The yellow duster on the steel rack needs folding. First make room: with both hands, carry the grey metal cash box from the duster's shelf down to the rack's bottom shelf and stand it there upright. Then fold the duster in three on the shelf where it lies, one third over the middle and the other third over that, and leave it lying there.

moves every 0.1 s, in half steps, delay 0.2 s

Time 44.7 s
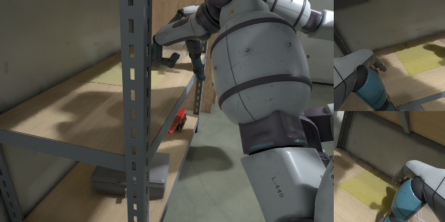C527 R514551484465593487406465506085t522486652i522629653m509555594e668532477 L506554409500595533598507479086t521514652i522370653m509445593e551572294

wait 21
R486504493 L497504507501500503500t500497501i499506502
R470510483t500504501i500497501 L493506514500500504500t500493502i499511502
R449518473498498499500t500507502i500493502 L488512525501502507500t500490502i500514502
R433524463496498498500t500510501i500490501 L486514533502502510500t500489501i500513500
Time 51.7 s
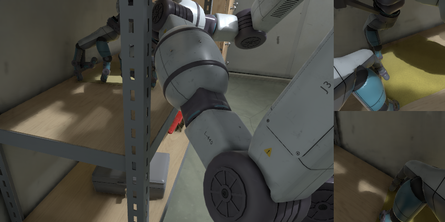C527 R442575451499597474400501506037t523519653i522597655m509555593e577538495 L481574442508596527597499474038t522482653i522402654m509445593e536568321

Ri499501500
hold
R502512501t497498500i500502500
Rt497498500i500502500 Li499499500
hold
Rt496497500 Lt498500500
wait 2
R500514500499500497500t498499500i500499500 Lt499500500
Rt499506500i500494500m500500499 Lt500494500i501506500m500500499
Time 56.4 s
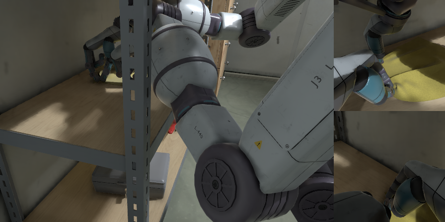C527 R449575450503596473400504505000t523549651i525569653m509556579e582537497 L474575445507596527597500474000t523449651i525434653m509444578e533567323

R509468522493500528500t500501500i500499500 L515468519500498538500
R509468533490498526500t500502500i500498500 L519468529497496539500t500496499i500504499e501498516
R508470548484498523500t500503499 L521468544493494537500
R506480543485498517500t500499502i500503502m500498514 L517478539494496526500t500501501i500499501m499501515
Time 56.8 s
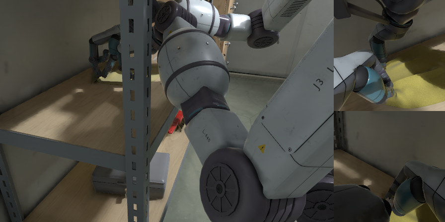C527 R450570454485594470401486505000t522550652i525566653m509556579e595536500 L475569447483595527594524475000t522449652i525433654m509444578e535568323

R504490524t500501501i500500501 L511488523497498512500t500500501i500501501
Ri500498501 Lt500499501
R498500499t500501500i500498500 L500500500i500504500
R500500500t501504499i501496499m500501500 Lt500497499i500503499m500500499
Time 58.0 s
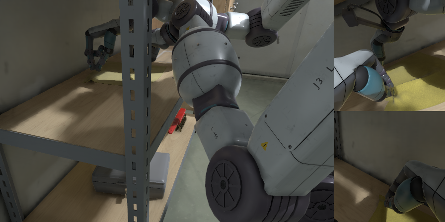C527 R444567454485594470401486505000t521550653i525567655m509554586e587537498 L479566448479593528593528477000t521449654i525433656m509446587e537569322

R489522495501500479500 L497526496498500486500t500499499i500499500m500500504
R494518499501500485500 L499520502498500490500m500500505
R498510499500500491500 L499512502499500493500
Lm500499502
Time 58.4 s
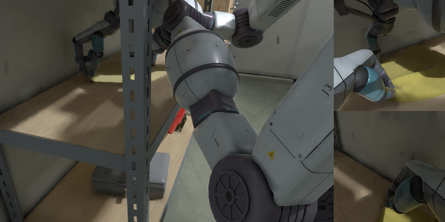C527 R440571450502596474400504506000t521551653i525567655m509555585e573537495 L480571445492595530596515477000t521453654i525436655m509446589e538569320

Lm500499502
Lm500500501
hold
Rt500502499
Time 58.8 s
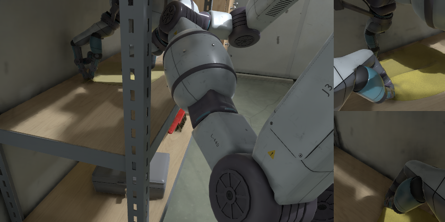C527 R440572450504596473400506506000t521550653i525567655m509555585e572536494 L480572445495595530596513477000t521453654i525436655m509446592e538569320

hold
R501502503
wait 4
R500504500 L500504500
R500508500 L500508500
R500512500 L501512498
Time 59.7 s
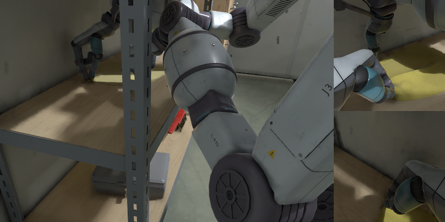C527 R440572451504596473400506506000t521550653i525567655m509555585e573536494 L480572445494595530596513477000t521453654i525436655m509446592e538569320

R500512500t500505499i500495499m500500501 L500512500t501484495i502510496m500500498
R500508500t502516494i502485494 L500508500t503473491i504520492m500501496
R500506500t503525490i504475489m500500499 L500506500t504469488i505524489
Rt504527488i505474487m500500496 L498506499t504467487i505525488m500500496
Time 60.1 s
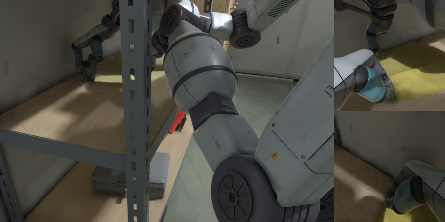C527 R440575450504596473400506506000t521551653i525567655m509555585e573537494 L480574445494595530596513477000t521452654i526438654m509446591e539570319

R498504499t504527489i505474488 L498504499t504467487m500500496
R496506500m500500496 L503502499i506527487m500500496
R495504502m500501497 L509502495i506529486m500500496
R494504504 L514504494m500500496
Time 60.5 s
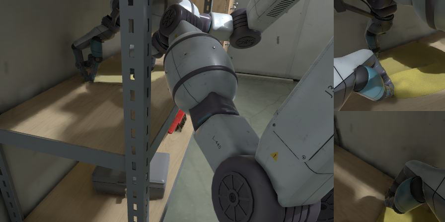C527 R440575450504596473400506506000t520552652i525565654m509555582e573537494 L480574444495595530596513477000t519448653i525436655m509446586e539570319

R492504503 L514504494t505473489i505527488m500500496
R492504503m500500499 L516504494t506470487i506530486m500499497
R492504503 L516504494m500499498
R492504503 L516502494m500498498
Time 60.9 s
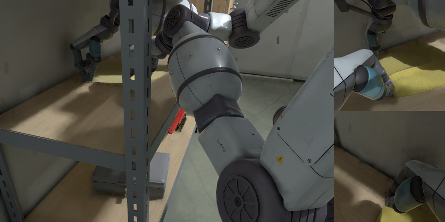C527 R438575451504596473400506505000t520553652i525565655m509556579e571537493 L483574443494595530596513477000t519447653i525435655m509446580e541570318

R490504502 L514504494
R490504502 L516504494
R492504503 L516504494
R492504503 L516504494
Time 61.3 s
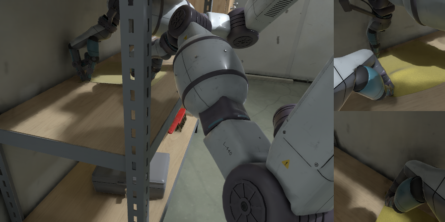C527 R437575451504596474400506506000t520553652i525565655m509556579e570537493 L486574442494595530596513477000t519447653i525435655m509444579e543571317

R493504501 L514504494
R494504499 L511504496
hold
R497504501
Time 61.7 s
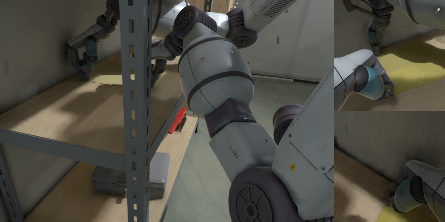C527 R435575452504596474400506506000t520553653i525565655m509556579e569537493 L489574441494595530596513477000t519447653i525435655m509444579e545572316

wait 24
R500498500 L500498500
R500494500t505525489i505475488 L500494500t506471488i506529487
R500486500t503511495i502488494m500500503 L497486501t504486494i503515493m500501503
R503482499t502485500i499513500m500500507 L496482500t503513500i499489500m500502509
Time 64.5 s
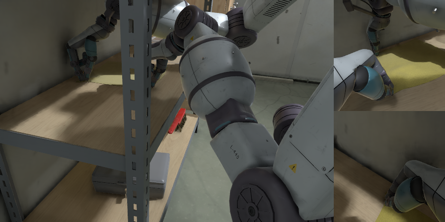C527 R435575452504596474400506506000t520553652i525566655m509556579e569537493 L489573441495595530596513477000t519447653i525435655m509444579e546572316

R506486501501502503500t502470501i496534501m500497511 L493486501t503529501i497469500m500501509
R509494500t502471502i497529501m500497507 L492496503t502532501i497472501m500500508
R509498500500502504500t500477501i498520500m500499505 L489500504t500525500i498480500m500500503
R509498500500502504500m499502504 L488500503i499491499m500500503
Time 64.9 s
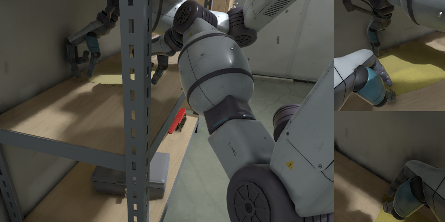C527 R436572452503596474400505506016t522534653i523587656m509553588e569536493 L488571441494595530596513477013t522465654i523416656m509446587e545572317

R511500501502502505500 L488500503m500500504
R511498501502500505500 L488500503
R511498501500500504500m500500501 L488500501e485496499
R511498501500502504500 L488500501e485496499
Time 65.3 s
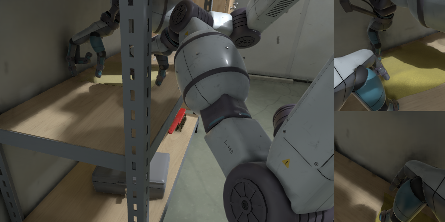C527 R438572452499597475400501508037t521519654i522598655m508555592e573537494 L486571442495595530596513477038t521482653i522402655m509446592e544571318

R511500501500502504500 L488500501
R511500501500502504500 L488500503
R509498500500502504500 L488500503498502499500
R510500498500502504500 L488500503
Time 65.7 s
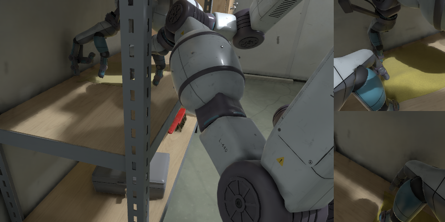C527 R440571452496597475400498509038t522518654i522598655m508554593e577538495 L483571442494595530596513477038t521482653i522402655m509446593e541570318

R511500501500502504500 L489500504500500500500
R510500503500500504500 L490500502
R506498501500500504500 L491500500
R504500500 L493500501
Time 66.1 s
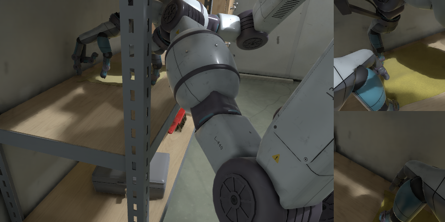C527 R442571452492596475401495510038t522518654i522598655m508554593e580538495 L481571442495595529596512476038t521482653i522402655m509446593e540570319

hold
hold
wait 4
R499500497
hold
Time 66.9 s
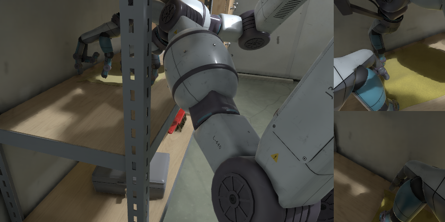C527 R442571452491596475401493510038t522518654i522598655m508554593e582539495 L480571443495595529596513476038t521482653i522402655m509446593e539570319

hold
hold
R499506502501500498500 L497506501498500495500
R499518502501500494500 L493516501495500487500
R499526502498502490500 L490524502495500482500
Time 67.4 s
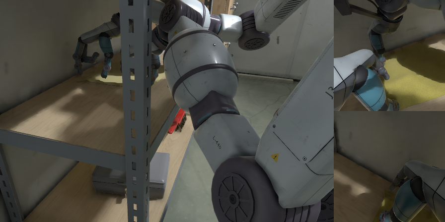C527 R442571452491596475401493510038t522518654i522598655m508554593e582539495 L480571442495595529596513476038t521482653i522402655m509446593e539570319

R499528502498502490500 L490526502495500482500
R499522502499500493500 L495522502497502488500
R499520502 L497516501498500495500
R500516500 L500512500t500499500
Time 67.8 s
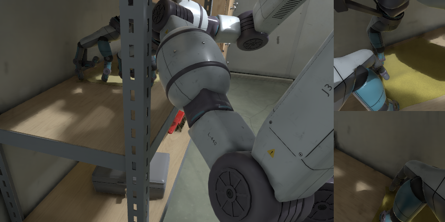C527 R442574452496597474401499511038t522518653i522598655m508554593e580539494 L479574443505596527597502476039t521483653i522402655m509446593e538569322

R503514499t498500500
R503512499 Li499500500
Lt500498500
R500512500t497499500i499500500
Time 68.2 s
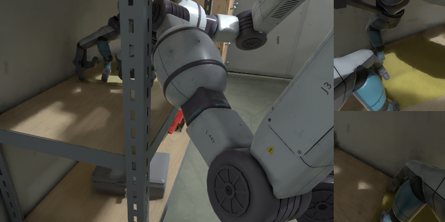C527 R442575452498597474401501510038t523518653i522598655m508554593e579539494 L478574443507596527597499476039t522483653i522402655m509446593e538569323

hold
Lt500498500
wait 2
Rt498502500i500498500 L500510500
R504512500t499506499i501493499m500500498 L497510501t500492500i500507500m500500498
Rt500514498i502486498m500499496 L495512502t501485498i502515498m500501496
R504510500t501522497i503479497 L495512502t502476496i503523496
R504510500500500500500t501524496i503480496m500500496 L496510500t501476496i503522496m500500496
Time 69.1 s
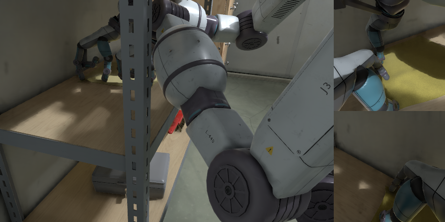C527 R443575452498597474401501510034t523520653i522594654m508554592e579539494 L478574443507596527597499476036t522481653i521404655m509446592e538569323

R504510500i502487498m500500496 L497508501t500485497i502516497m500500496
R503508499500500500500t499513498i500496500m500500496 L499508502499500497500t500496500i501510499m500500496
R503508499t499505500i499503502m500500496 L497510501t499502501i500504500m500500496
Rt499503500i499504502m500500498 L497510501t499504502i500502501m500500498
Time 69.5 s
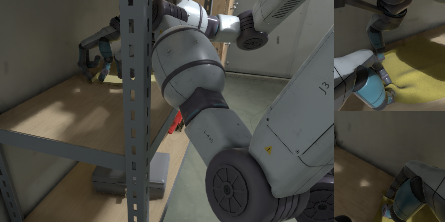C527 R444575452499597474401502510007t523536651i525573651m508554586e580539495 L477575443507596526597499476002t523457649i524422652m509446586e537569324

R503508499t499498501i499508502m500500503 L497512501t499508502i499496501m500500503
R503510499500500500500t498494501i498509502m500498505 L497512501t499510503i499492502m500500503
R504510500t498492502i498509502m500501508 L497512501t499511503i499490502m500499508
R504512500t498493502i499506502 L496512500i499492503
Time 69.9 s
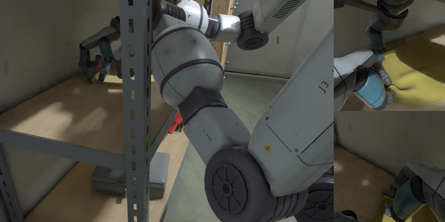C527 R445575452499597474401502510008t523537652i524579653m508553587e580539495 L476575443508596527597499476005t523460651i524422653m509447587e537568324

R506512501501500498500i499506502m500502504 L495512502498502499500t498509502i499493502m500500503
R506514501t499500501i500502501 L495514502t498503501i499498501m500500502
R506514501t499505499i500496499m500500499 L495514502t499496500i500501500m499500500
R504514500499498497500t500510498i501492498m500499496 L496514500t499491499i500505499m500500497
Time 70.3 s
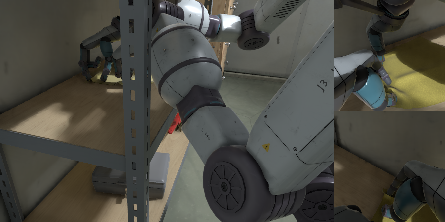C527 R445575452499597474401502510016t522533653i523583655m508554593e581539495 L475574444508596526597498475014t522467653i523418654m509446592e536568324

Rt500507499i501493499
Rt499504500i500498500m500500496 Lt499494499i500503500m500500496
Rt499501500m500500496 Li500499500m500500496
Lt499499500m500500496
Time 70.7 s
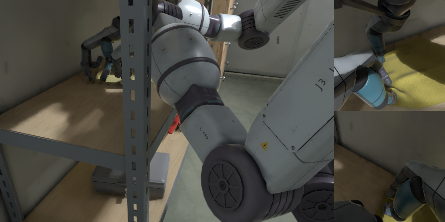C527 R446575452500597474400503509006t523538653i524577654m509554588e581538496 L475574444509596526597498475007t523462653i524423654m509446589e536568325

Rt499500500m500500498
Ri500502500m500501500 L498512499498500499500m500499500
R500512500499500497500t499499501i500503501m500500503 L498512499499500497500t498502500i499498501m500500503
R500514500500500496500t499497501i499504501m500501504 L498512499498500495500t498503500i499497501
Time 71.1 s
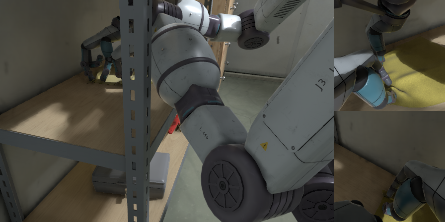C527 R446575452500597474400503509007t523538652i524577654m509554585e581538496 L475574444509596526597498475006t523461653i524422654m509446585e536568325

R498512499501498494500m500502504 L498512499498502495500t498504500m500500503
R501512498501498494500t498499500i499502501m500500505 L498512499498502495500t499501500i499498501m500500505
R503514499t499504499i500501500m500499503 L496512500t500496499i500500501
R504514500499500497500t501511498i501494499m500499499 Lt501488497i501507498m500500499
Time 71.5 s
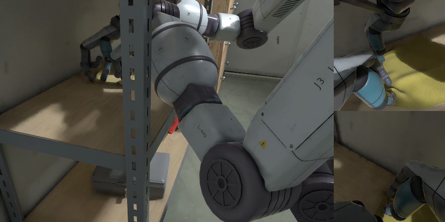C527 R446575452503597474401506509009t522537653i524577654m509555591e579538496 L475574444512596526596495474009t521464653i524423654m509446589e535568326

R507514499t502518495i502486496m500500496 L496514500t502481495i503514496m500500496
R507512499t502520493i503481494 L496512500497500496500t502480494i503517494
R507510499500500496500t501516494i502485495m500500496 L497508501m500500496
R505510498m500500496 L496508503i501512496m500500496
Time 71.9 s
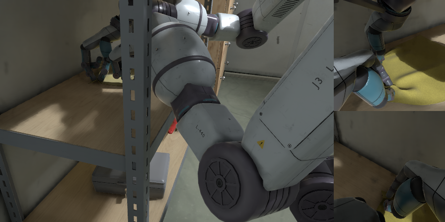C527 R447575452504596474401506509000t523547651i525571652m509554589e579538496 L474575444513596525596494474000t523452650i525431652m509446588e534567326

R505510498t500514495m500500496 L495510502t501487496m500500496
R507512499t500515495i502486495m500500496 Lt501486496i502513496m500500496
Rm500500496 L496512500t501485495i502513495m500500496
R504512500t500515495i503485495m500500496 L494512499t501484495i502514495m500500496
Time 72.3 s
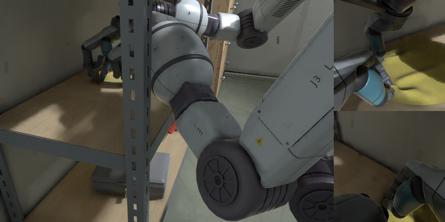C527 R447575452505596474401507509000t524549651i525570652m509555584e580538496 L473575444514596525596493474000t523452650i525431652m509446584e534567327

R504514500m500500497 L493512501m500499497
Rt500516494i503484494m500501497
R505514498 L497510501t501483494i503515494m500499499
hold
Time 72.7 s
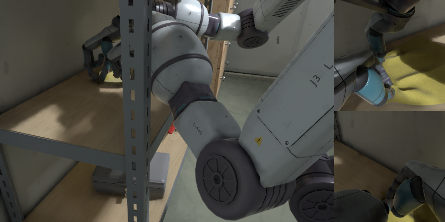C527 R448575452504596474401507509000t524549651i526570653m509555580e580538496 L472575444514596525596493474000t523451651i525431653m509445579e533567327

hold
R503512499 Li502516494
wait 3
R503510499500498500500 L500508500499500502500t501482494e492498489
R503506499 L500504500500500504500e482496482
R504498500500500504500 L500498500500500509500i503517493e477494478
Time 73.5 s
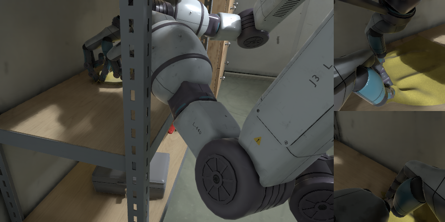C527 R448575452504596474401507509000t524549651i525570653m509556578e581537496 L472574444514596525596493474000t523451651i525431653m509444579e533567326

R504490500500500509500 L504488502502500514500e479494479
R506480505499500515500 L508478506500500522500t501482493e487496485
R506472514497500521500t500513495i502486495 L510472511499498530500t501488496i502512496e495498497
R510470525493498523500t499511496i501489496 L514470522497498534500t500491497i501509497e498496513
